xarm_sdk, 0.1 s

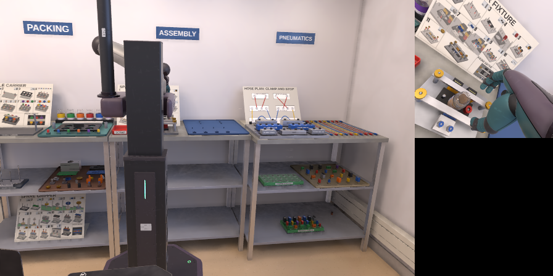R 557 2 185, 0 0 -100, 99 10 0, 58, tips 15 10 125, 24 83 125, 6 84 126, -10 40 66, -21 39 59. Base. Camera -1358 -183 472, 97 -5 -25, -5 -100 3
arm.set_servo_cartesian([557.1, 1.9, 185.3, 180.0, 0.1, 95.9])
arm.set_gripper_position(517)
arm.move_thumb(15.1, 10.0, 124.6)
arm.move_index(23.6, 83.2, 125.5)
arm.move_middle(6.4, 83.6, 125.6)
arm.move_ring(-10.3, 40.4, 66.3)
arm.move_little(-21.3, 39.4, 59.2)
base.move(0.0, 0.0, 0.0)

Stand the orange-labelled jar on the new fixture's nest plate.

arm.set_servo_cartesian([505.5, -42.9, 225.3, 180.2, -0.1, 95.8])
arm.set_gripper_position(516)
arm.move_thumb(15.2, 9.3, 124.5)
arm.move_index(23.6, 83.0, 125.5)
arm.move_middle(6.3, 84.3, 125.5)
arm.move_ring(-10.3, 40.5, 66.5)
arm.move_little(-21.7, 39.4, 58.4)
base.move(0.1, 0.2, 0.0)
